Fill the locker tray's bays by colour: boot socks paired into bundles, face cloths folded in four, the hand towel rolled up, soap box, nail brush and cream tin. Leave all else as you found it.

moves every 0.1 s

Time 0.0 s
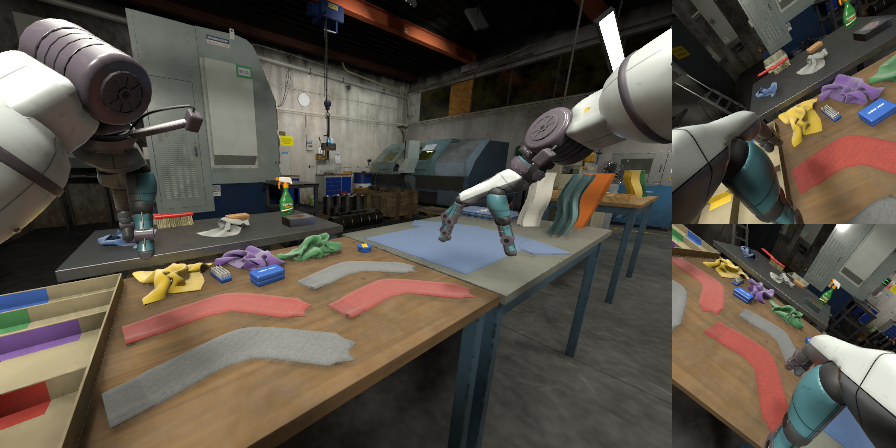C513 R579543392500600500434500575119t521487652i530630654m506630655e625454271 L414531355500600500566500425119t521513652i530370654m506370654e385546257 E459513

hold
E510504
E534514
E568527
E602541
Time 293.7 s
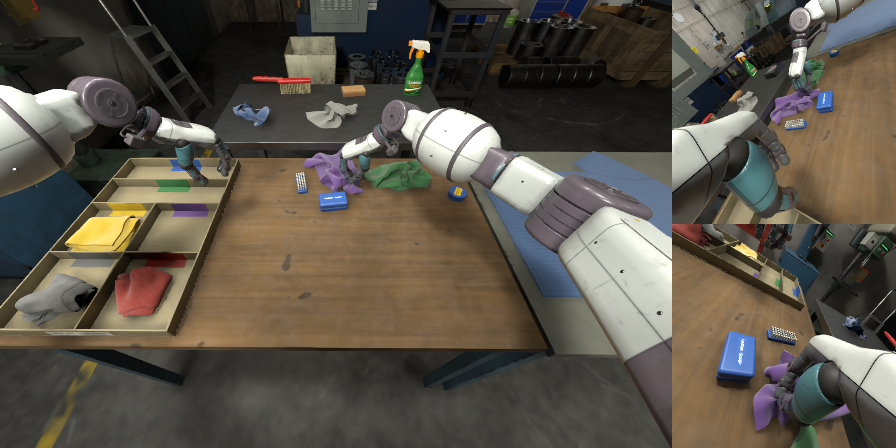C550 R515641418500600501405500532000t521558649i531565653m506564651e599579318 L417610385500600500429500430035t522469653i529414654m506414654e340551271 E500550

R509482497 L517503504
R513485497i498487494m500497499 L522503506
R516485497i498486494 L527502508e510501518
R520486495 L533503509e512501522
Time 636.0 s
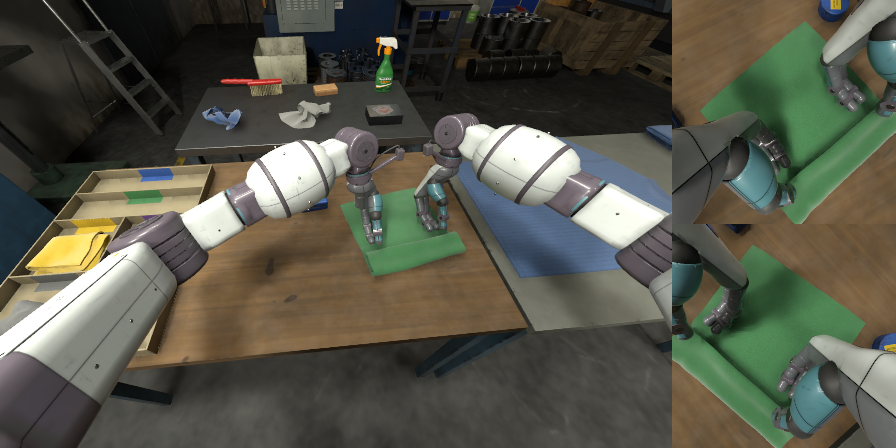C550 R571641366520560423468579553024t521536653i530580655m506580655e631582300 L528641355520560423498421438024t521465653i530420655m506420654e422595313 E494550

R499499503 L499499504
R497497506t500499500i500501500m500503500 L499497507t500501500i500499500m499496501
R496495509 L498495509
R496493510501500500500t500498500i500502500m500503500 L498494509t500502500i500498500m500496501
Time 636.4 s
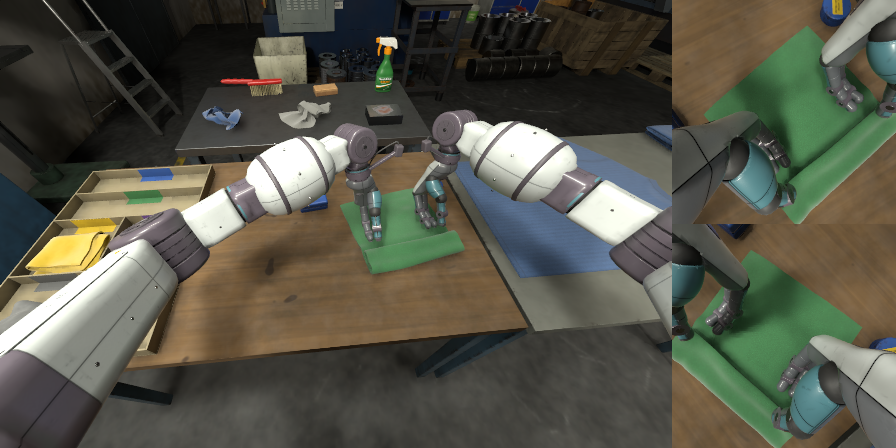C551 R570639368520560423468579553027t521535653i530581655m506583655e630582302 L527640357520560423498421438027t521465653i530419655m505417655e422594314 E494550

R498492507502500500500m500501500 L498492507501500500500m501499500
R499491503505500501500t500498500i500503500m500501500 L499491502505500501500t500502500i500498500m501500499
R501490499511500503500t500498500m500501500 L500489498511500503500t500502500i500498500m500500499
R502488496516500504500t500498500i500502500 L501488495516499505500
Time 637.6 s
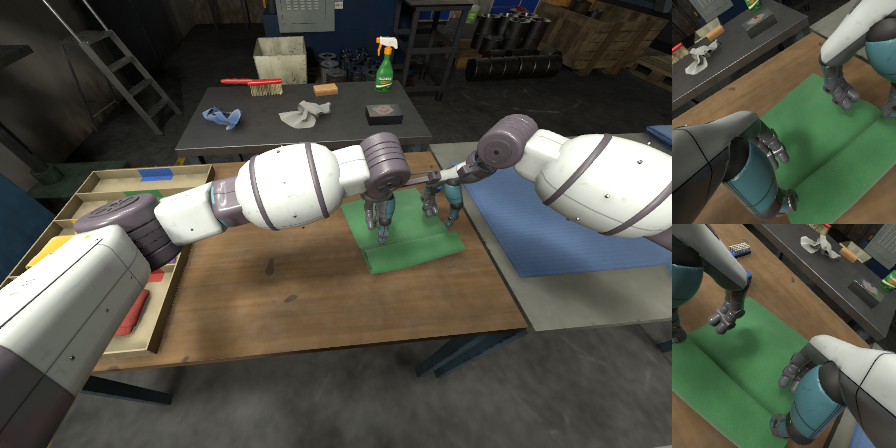C550 R571632365508596473459528587043t521526653i530590655m506590655e654573275 L528632354508596473508472404043t521474653i530410655m506410655e414586316 E494550

R505505485519500505500t501498500i500502500m500502500 L505503486518500505500t500503500i500498500m500498500
R505505484517500505500 L504505485517501505500t500502500e503498501
R504505486514500505500t500498500i500501500m500501500 L502505487513501504500i500498500m500498500e503498502
R502504491510500504500 L502503491509500503500e503498502
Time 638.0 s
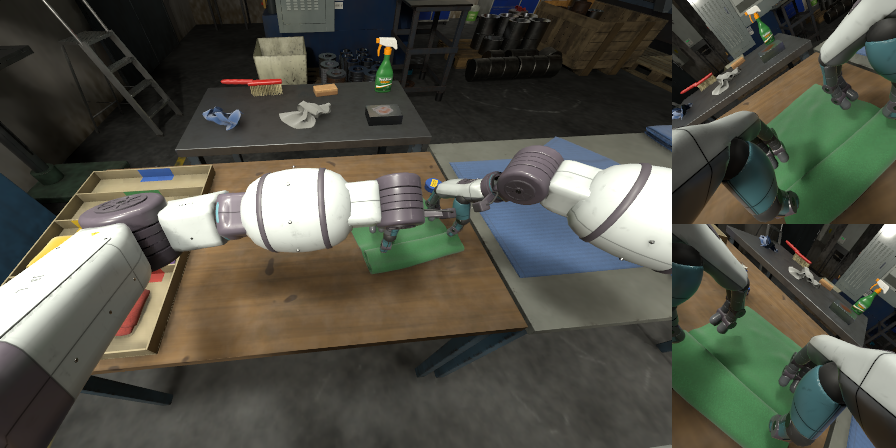C550 R572634361502600495458505590047t521524653i530591655m506592655e663566260 L529634349502600494508494401047t521476653i530408655m506408655e415586316 E494550

R501505495t500499500
hold
hold
hold
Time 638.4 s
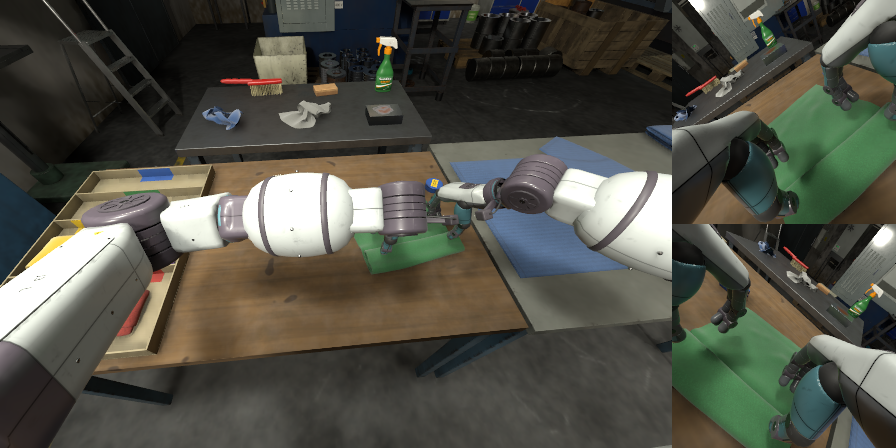C551 R573635360501600497458503591047t521524653i530592655m506592655e664564257 L529634349501600496509496400048t521476653i530408655m505408655e416586316 E494550

R498499508 L498499508
R496498517t500501500i500499499m500499499 L496499517501500500500t500499500i500501500m500501500
R493498528 L492500528
R492499536501501500500m500499500 L490502534501500500500i500502500m500502500e493492501
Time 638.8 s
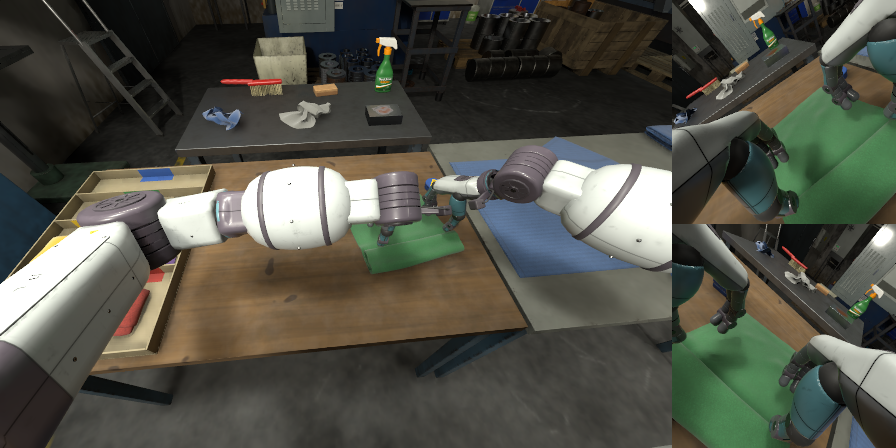C550 R571634368500600497458503591046t521525653i530591654m506591654e662568262 L527634357501600497509497400046t521475653i530409655m506408655e415585317 E494550

R489499539t500503500i500498500 L488501538e493490502
R488499539t500501500i500500501 L489500538501501500500e494491502
R489500539t500502500 L489502537t500499500e495494501
R490502540502500500500t500506499i499497499m500497499 L489503537502500500500i500501500m500501500e496495501
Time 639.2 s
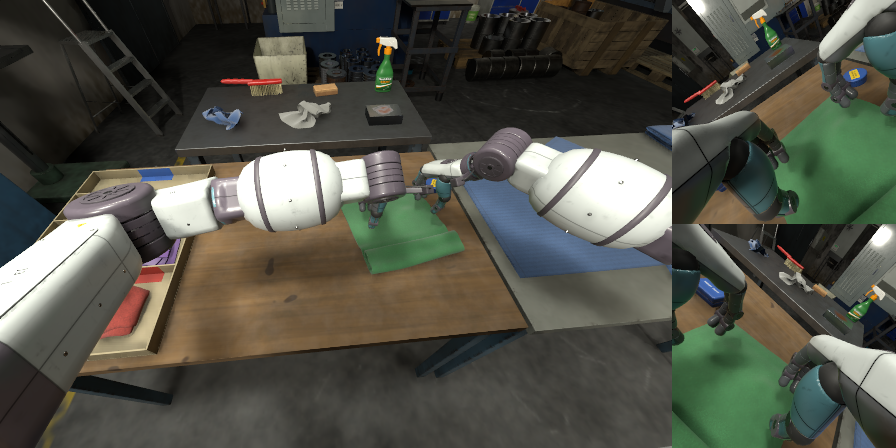C550 R566634384500600497458502591043t522527653i530590655m506591654e654577273 L523635372500600497508497400044t521475653i530410655m506410655e413581317 E494550

R490506540t500501500i500498500m500499500 L489506537t500499500e498497501
R489510538t500499500i500499500 L489507537502500500500e499498501
R491509532502500500500 L492507532e501499500
R494508523i500501500 L495506523e501500500
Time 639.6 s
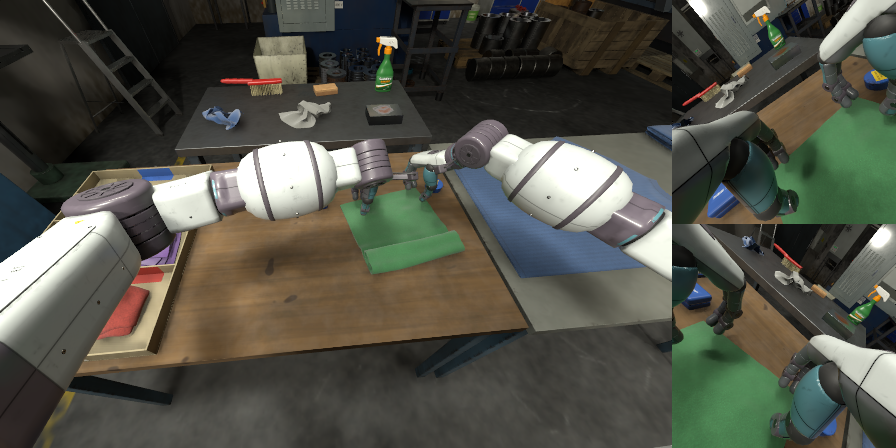C551 R563637398500600499458501591041t521527653i530589655m506590654e645583284 L519638386500600499508499400043t521474653i530411655m506410655e413580318 E494550

R498504512 L498504511e501501500
Le499501500
hold
hold
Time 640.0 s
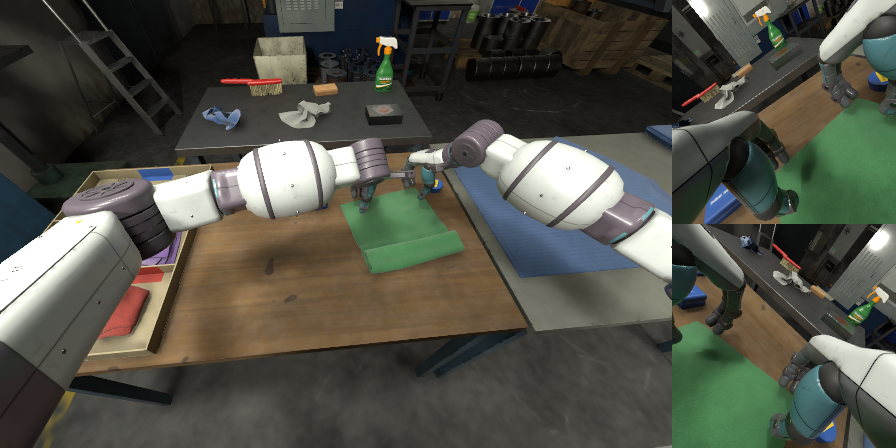C550 R562638400500600500458500591042t521527653i530589655m506590654e643584286 L519638388500600499508499400043t521474653i530411655m506411655e413580318 E494550

R500500500
R499502501 L500502501
R498505502 L499505502
R496510503 L498508502501500500500
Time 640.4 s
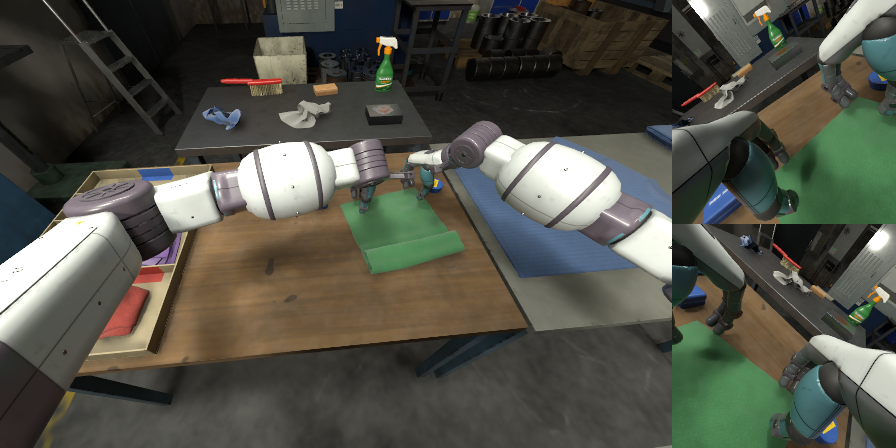C550 R562639401500600500458500591042t521527653i530590655m506590654e642585286 L518639388500600499508499400043t521474653i530411655m506411655e413580318 E494550

R495513504 L496511502
R495513503 L496513501
R497511502 L497512501
R499509501 L500510500
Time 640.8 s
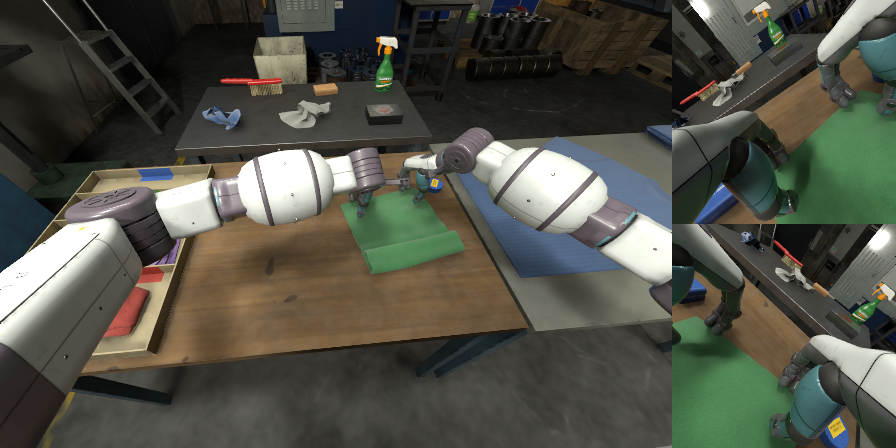C551 R560644402500600500458500591042t521527653i530590655m506590654e640587287 L517644388500600500508500400043t521474653i530411655m506411655e412583316 E494550

R500509500e500500500 L501507500
R500507499 L501506500
L500504501
R500501500 L500503501
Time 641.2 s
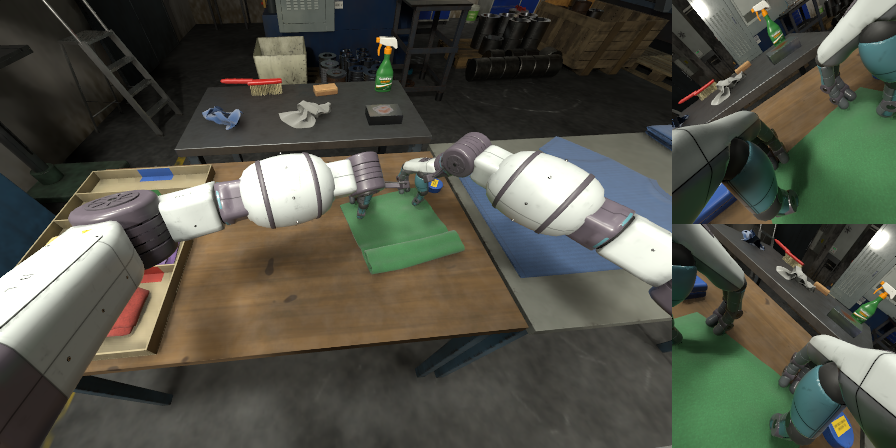C551 R560646402500600500458500591042t521527653i530589655m506590654e640587287 L517646389500600500508500400043t521474653i530411655m506411655e413584316 E494550

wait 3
R500501500 L500501500
R500502500 L500502500
R500503500 L500503500
L500503500
Lt500499500
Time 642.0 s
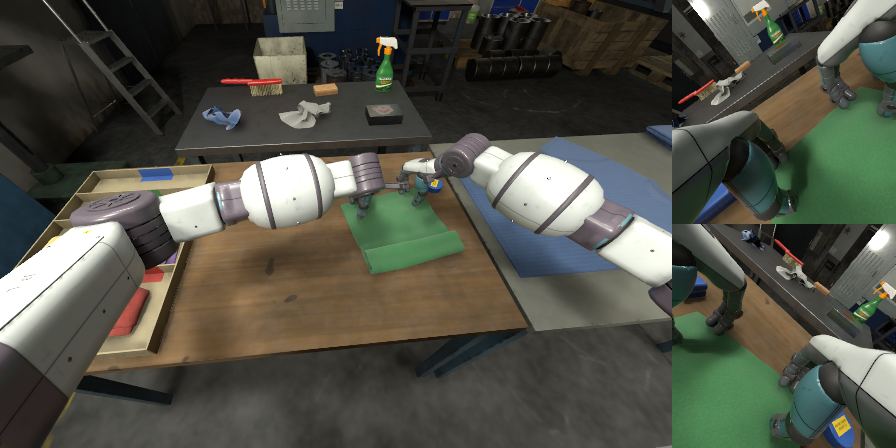C550 R560646402500600500458500591042t521527653i530589655m506589654e640588287 L517646389500600500508500400043t521474653i530411655m506411655e413585316 E494550

R500503500500500499500m501500500 L500503500m501500500
L500503500500499500500
Rt500499501
R500503500t500502500i500497500m500497500 L500503500500500500500
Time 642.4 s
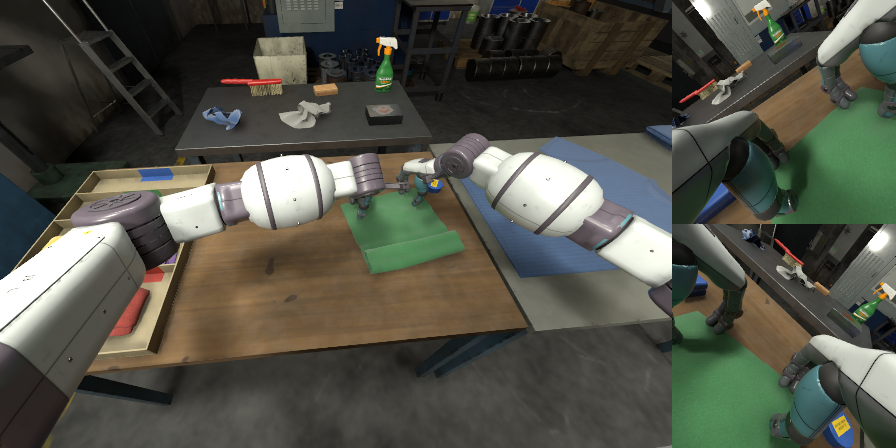C550 R560646402501600501458500591042t521527653i530589655m506589654e640588287 L517646389500600501509501400043t521474653i530411655m506411654e413585316 E494550

R500504501t501508499i500495499m500498500 Lt501492499i500505499m500502499
Rt501517497i500489498m500495499 Lt501485497i500510498m500505499
R500503500t502521495i500487497m500494498 Lt502481495i500513497m500506498
Rt502521494i499485496m500492498 L500503501t502478494i500515497m500508498
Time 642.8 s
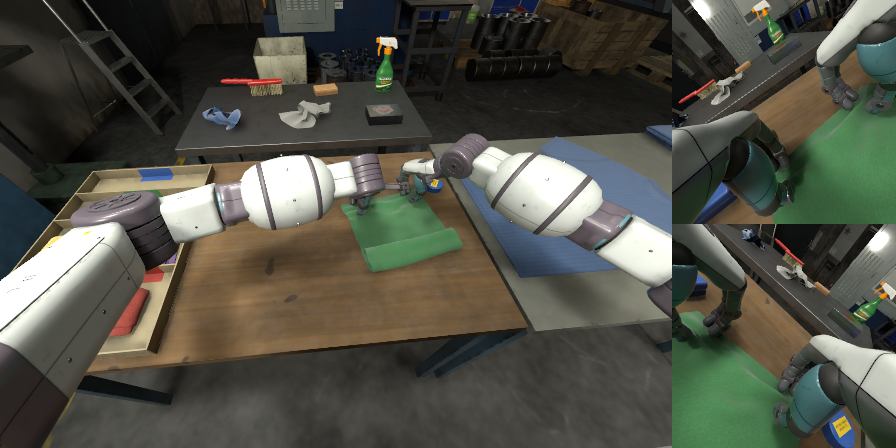C550 R560647402501600501458500591014t523545650i530577652m506583652e640588287 L518647389500600501509501400018t523458650i530421652m506416653e413585316 E494550

R501503500t501512496i499490498m500493499 Lt501485496m500507499
Rt500502500i500497500m500497500 Lt500493499i500506499
R500502500t499496502i500500501m500499501 L499502500t500501501i500502500
R500503500t499494502i500502501 L499503500t499504502i500500501m499501501
